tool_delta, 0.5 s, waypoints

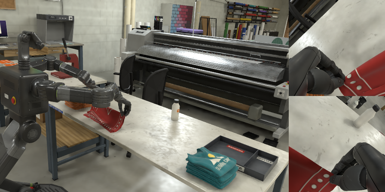R -104 670 1629, 0 100 0, 78 0 62, 0, tips 14 38 126, 17 53 126, 4 51 127, -12 47 122, -28 49 109. L -332 670 1890, -1 100 0, -73 0 -69, 0, tips 15 -42 125, 22 -48 125, 5 -49 126, -13 -47 122, -28 -49 110. Base. Camera 778, 2 31 95, 100 -6 0

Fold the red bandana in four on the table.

R499500492499500499500t505532486i502484494m501490495r500501500l500500500 L499503491502501500500t503473488i496514493m500508495r500499500 B500500500
